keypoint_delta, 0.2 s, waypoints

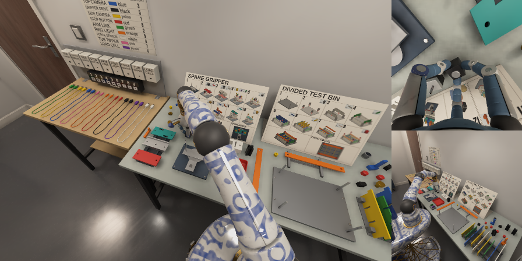R -43 652 565, 1 100 0, -9 0 100, 26, tips 0 -22 146, 16 9 146, -20 13 148. Base. Camera 1478, 0 75 67, 100 0 0

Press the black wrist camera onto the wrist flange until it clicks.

R500480500499501515502501486t500510496i496498498m511488494 B500500500
